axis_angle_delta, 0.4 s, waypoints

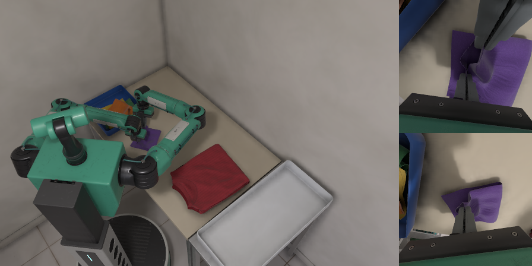R 567 -99 68, -29 4 -96, -14 -99 0, 2. L 496 -75 18, 22 5 -97, -13 -99 -9, 2. Base. Camera -599 -552 1543, 61 7 -79, 11 -99 0

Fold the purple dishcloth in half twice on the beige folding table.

right position: 0.0 0.0 0.0; rotation: 1.00 0.00 -0.02 0.4; gripper: 0.0
left position: -0.1 -0.1 0.1; rotation: 0.84 0.53 -0.10 0.5; gripper: 0.3
base: 0.0 0.0 0.0
